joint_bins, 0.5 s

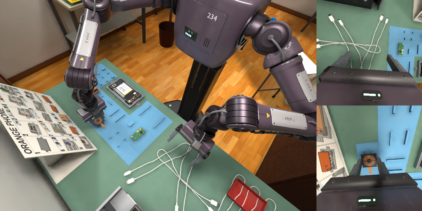R joints 91 22 -116 66 -66 11 45, 583 -167 29, 1 0 -100, -100 -2 -1, 45. L joints 32 61 -31 126 -83 -29 134, 451 224 125, 40 -15 -91, -3 -99 15, 110. Torso joints 748. Base. Camera 676 269 719, -43 -35 -83, -69 72 6

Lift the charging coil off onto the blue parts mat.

124 126 127 123 130 128 127 139 128 128 128 128 128 128 128 255 128 128 128 128
